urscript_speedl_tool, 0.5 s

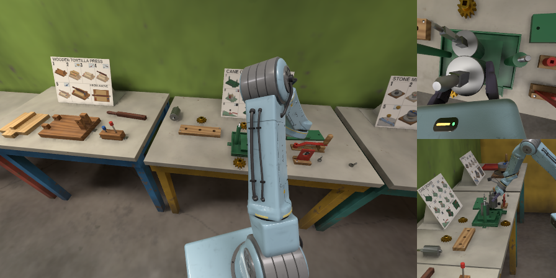R 310 559 603, -12 75 65, 98 -1 18, 55. Base. Camera 695, 0 71 70, 100 0 0

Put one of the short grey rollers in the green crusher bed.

speedl(in_tool([-0.019, 0.027, 0.040, 0.02, 0.01, -0.02]), a=5)
rq_move(93)
set_base([0.000, 0.000, 0.000])
